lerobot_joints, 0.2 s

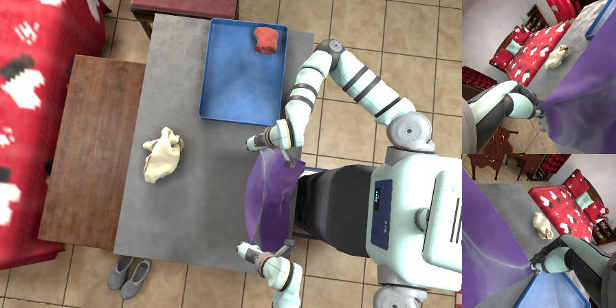R joints 74 60 -47 120 109 -116 103, 457 -153 1059, -19 -2 -98, 97 11 -20, 0, tips 14 39 105, 19 44 106, 4 33 102. L joints 66 60 -40 127 98 -114 97, 457 153 1059, -3 1 -100, -98 20 3, 0, tips 10 -40 104, 19 -40 105, 3 -40 106. Torso joints 261. Base. Camera 526 -7 2034, 2 -12 -99, -99 -13 0
{"right_j1.pos": 73.9, "right_j2.pos": 59.8, "right_j3.pos": -47.1, "right_j4.pos": 119.8, "right_j5.pos": 109.0, "right_j6.pos": -116.2, "right_j7.pos": 102.6, "right_grip.pos": 0, "right_thumb_x.pos": 14.0, "right_thumb_y.pos": 39.0, "right_thumb_z.pos": 104.6, "right_index_x.pos": 18.6, "right_index_y.pos": 44.0, "right_index_z.pos": 106.1, "right_middle_x.pos": 4.0, "right_middle_y.pos": 32.8, "right_middle_z.pos": 102.2, "left_j1.pos": 65.7, "left_j2.pos": 59.5, "left_j3.pos": -39.6, "left_j4.pos": 126.9, "left_j5.pos": 97.8, "left_j6.pos": -113.7, "left_j7.pos": 97.2, "left_grip.pos": 0, "left_thumb_x.pos": 10.1, "left_thumb_y.pos": -40.0, "left_thumb_z.pos": 104.1, "left_index_x.pos": 18.6, "left_index_y.pos": -40.1, "left_index_z.pos": 104.8, "left_middle_x.pos": 3.4, "left_middle_y.pos": -39.8, "left_middle_z.pos": 106.0, "t1.pos": 261.2, "forward.pos": 0.0, "left.pos": 0.0, "turn_left.pos": 0.0}

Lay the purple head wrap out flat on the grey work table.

{"right_j1.pos": 71.5, "right_j2.pos": 57.8, "right_j3.pos": -46.8, "right_j4.pos": 117.2, "right_j5.pos": 103.5, "right_j6.pos": -114.4, "right_j7.pos": 99.8, "right_grip.pos": 0, "right_thumb_x.pos": 16.5, "right_thumb_y.pos": 67.7, "right_thumb_z.pos": 88.7, "right_index_x.pos": 15.1, "right_index_y.pos": 20.6, "right_index_z.pos": 94.4, "right_middle_x.pos": 4.8, "right_middle_y.pos": 27.9, "right_middle_z.pos": 99.0, "left_j1.pos": 62.0, "left_j2.pos": 57.3, "left_j3.pos": -38.9, "left_j4.pos": 125.0, "left_j5.pos": 90.0, "left_j6.pos": -110.5, "left_j7.pos": 93.4, "left_grip.pos": 0, "left_thumb_x.pos": 16.9, "left_thumb_y.pos": -68.4, "left_thumb_z.pos": 88.5, "left_index_x.pos": 14.5, "left_index_y.pos": -19.4, "left_index_z.pos": 93.0, "left_middle_x.pos": 4.4, "left_middle_y.pos": -28.4, "left_middle_z.pos": 99.1, "t1.pos": 261.3, "forward.pos": 0.2, "left.pos": 0.0, "turn_left.pos": 0.0}
